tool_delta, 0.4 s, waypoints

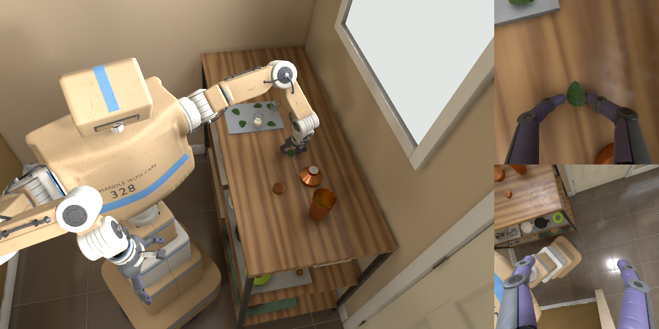R -167 911 334, 29 95 10, -8 13 -99, 126, tips 0 -74 146, 0 74 147. L 284 1285 1012, 0 96 29, 100 0 1, 31, tips 0 23 146, 0 -25 146. Base. Camera 2182, 6 81 59, 100 -7 0

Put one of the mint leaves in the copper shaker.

R500500500500500500500 L500500500500500500487t500492500i500506500 B500500500
